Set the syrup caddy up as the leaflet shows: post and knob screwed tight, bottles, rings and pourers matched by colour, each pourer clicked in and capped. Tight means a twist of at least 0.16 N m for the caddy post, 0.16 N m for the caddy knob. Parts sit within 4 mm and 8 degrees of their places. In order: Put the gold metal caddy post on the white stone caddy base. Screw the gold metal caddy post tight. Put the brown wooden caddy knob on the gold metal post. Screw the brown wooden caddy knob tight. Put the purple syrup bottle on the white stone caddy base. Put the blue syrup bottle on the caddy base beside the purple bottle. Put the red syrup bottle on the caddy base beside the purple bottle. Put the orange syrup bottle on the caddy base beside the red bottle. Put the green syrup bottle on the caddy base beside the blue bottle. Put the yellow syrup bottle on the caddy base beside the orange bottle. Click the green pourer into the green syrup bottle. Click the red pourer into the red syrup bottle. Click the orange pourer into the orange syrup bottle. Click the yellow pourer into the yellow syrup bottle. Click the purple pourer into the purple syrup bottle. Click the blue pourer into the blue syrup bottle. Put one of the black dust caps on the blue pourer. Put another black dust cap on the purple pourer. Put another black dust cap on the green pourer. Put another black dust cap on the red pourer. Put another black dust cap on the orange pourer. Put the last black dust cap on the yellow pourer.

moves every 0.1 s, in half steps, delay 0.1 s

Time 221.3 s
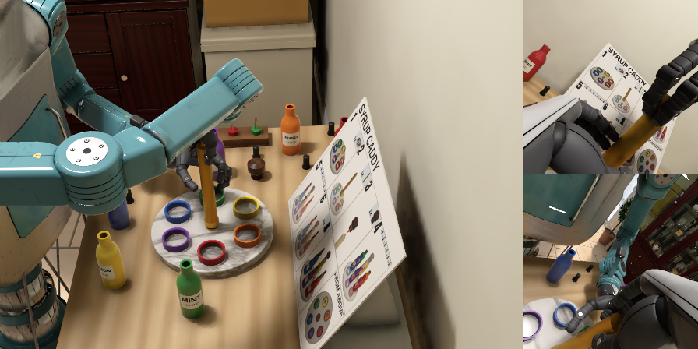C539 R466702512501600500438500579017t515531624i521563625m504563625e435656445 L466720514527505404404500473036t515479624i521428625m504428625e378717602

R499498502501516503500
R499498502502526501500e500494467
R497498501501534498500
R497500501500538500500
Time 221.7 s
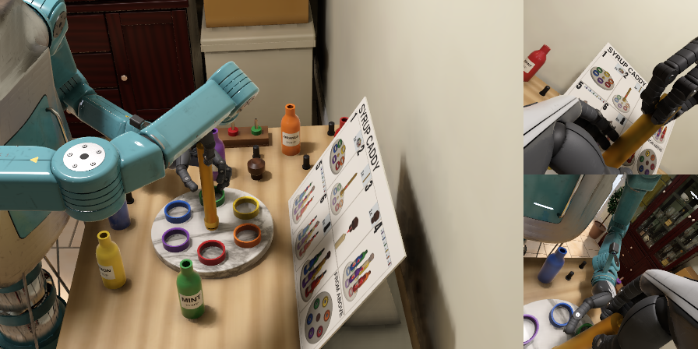C539 R466702513500600500450500587017t514531624i521562625m504563625e435656442 L466720514527505404404500473036t515479624i521428625m504428625e378718602

R497500501502538501500
R497500501500538500500
R497500501500536500500
R499500502500536500500t505519494i500490497
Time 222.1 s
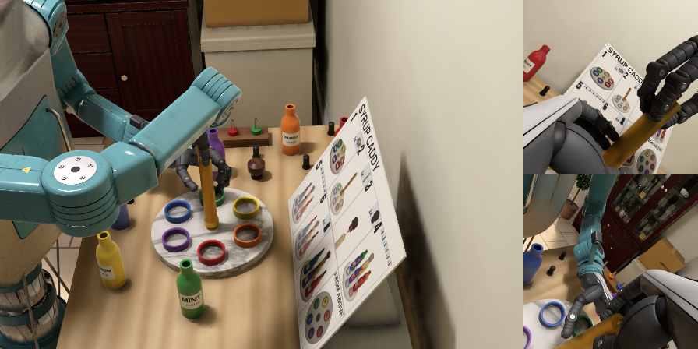C539 R466702513500600500476500597017t513530624i521562625m504563625e434655433 L466720514527505404404500473036t515479624i521428625m504428625e378718602

R499500502502538501500e493480472
R499500502502538501500
R497500501500538500500
R499500502500538500500
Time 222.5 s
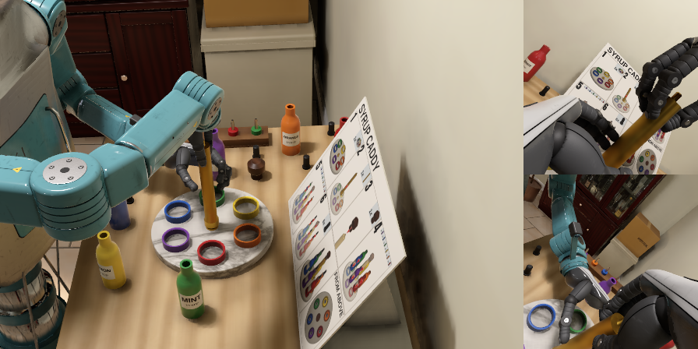C539 R466702513500600500503500600017t514530624i522562625m505563625e433651427 L466720514527505404404500473036t515479624i521428625m504428625e378717602

R499500502500536500500
R497500501500536500500
R497500501500538500500e495456497
R499498502500538500500
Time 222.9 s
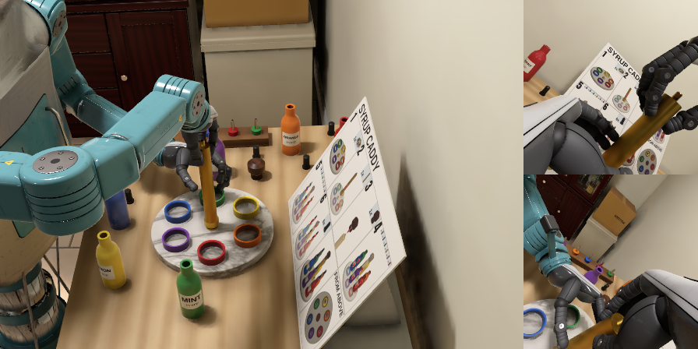C539 R466702514500600500530500595017t514531624i522562625m505564625e432646424 L466720514527505404404500473036t515479624i521428625m504428625e378717602

R499498502500538500500
R499500502500538500500
R499500502500538500500t506519494m500493498
R499498502498538499500
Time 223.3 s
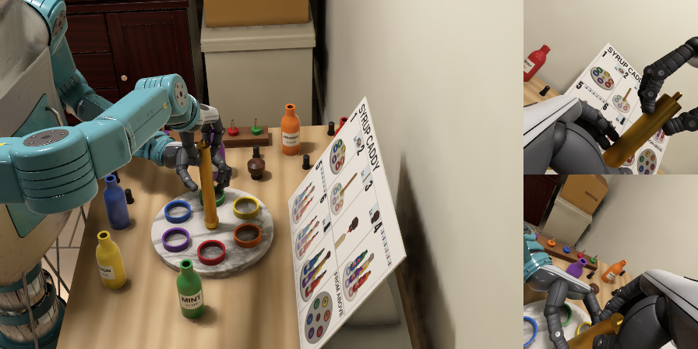C539 R466702514500600501555499583017t514531624i522562625m505564625e431638425 L466720514527505404404500473036t515479624i521428625m504428625e378717602

R499500502498538499500
R499500502500538500500
R501498503500538500500e502486521
R501498503500538500500
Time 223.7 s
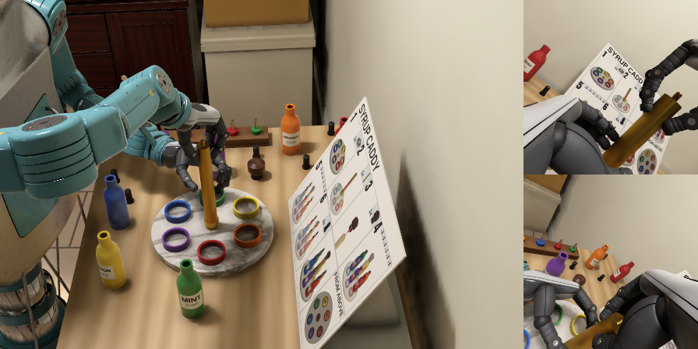C539 R467702514500600501576500565017t515531624i522562625m504564625e431634428 L466720514527505404404500473036t515479624i521428625m504428625e378717602

R499498502498538499500
R499500502498538499500
R499500502498538499500
R499500502500538500500e502490534
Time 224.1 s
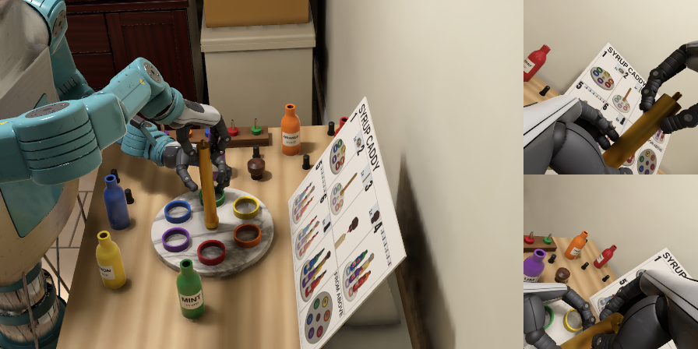C539 R467702514500600500591500542017t516531624i522562625m504564625e431632433 L466720514527505404404500473036t515479624i521428625m504428625e378717602

R499500502500538500500
R499500502498538499500e505506531
R501500503498538499500e510524527
R501500503499538502500e511534525
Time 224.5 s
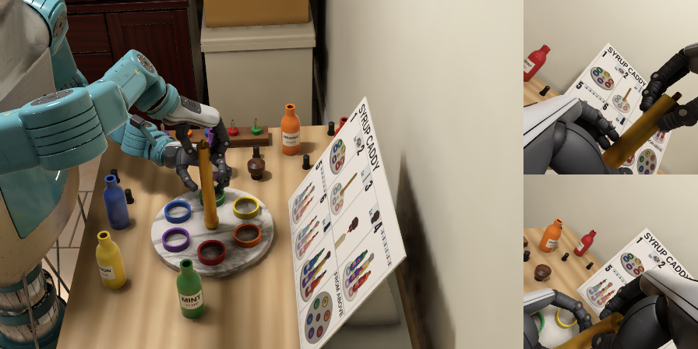C539 R467702514501600500599499515017t516531624i522563625m504564625e432632439 L466720514527505404404500473036t515479624i521428625m504428625e378718602

R501500503499538502500e510536527
R501500503498538499500e509536528
R499500502498538499500e507536532
R501500503500538500500e506538529
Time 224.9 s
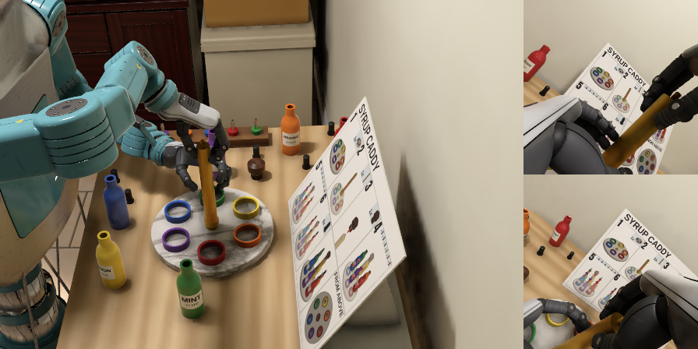C539 R468702514500600500599500488017t516531624i522563625m504564625e434639444 L466720514527505404404500473036t515479624i521428625m504428625e378717602

R501500503500538500500t504517494i498488496e505536533
R502500501497538501500
R502500501497538501500
R500500500500538500500
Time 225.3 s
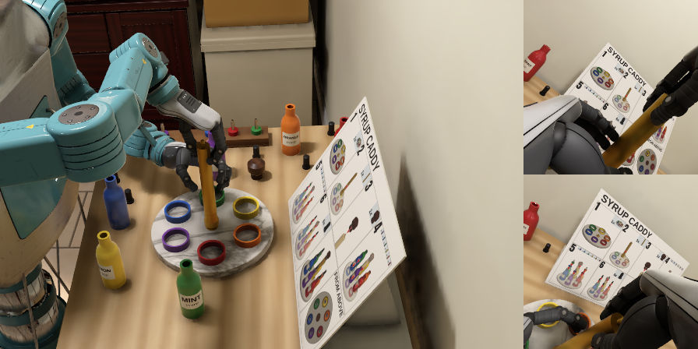C539 R468702514500600500592500461017t516531624i521563625m504563625e435645450 L466720514527505404404500473036t515479624i521428625m504428625e378718602

R500500500500538500500
R500500500499538502500
R500500500497538501500e494498537
R500500500498530499500
